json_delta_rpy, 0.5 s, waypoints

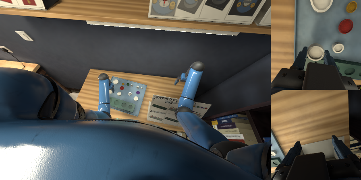R 575 -277 211, 0 0 -100, 0 -100 0, 94. L 428 361 73, 0 0 -100, -5 -100 0, 51. Base. Camera 92 16 892, 44 11 -89, 25 -97 0

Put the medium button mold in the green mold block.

{"right": {"position": {"x": -0.2, "y": -0.2, "z": 0.1}}, "left": {"position": {"x": -56.6, "y": -53.8, "z": 9.2}, "rotation": {"roll": -0.1, "pitch": 0.1, "yaw": 0.0}, "grip": 0.46}, "base": {"forward": -0.1, "left": 0.0, "turn_left": 0.0}}
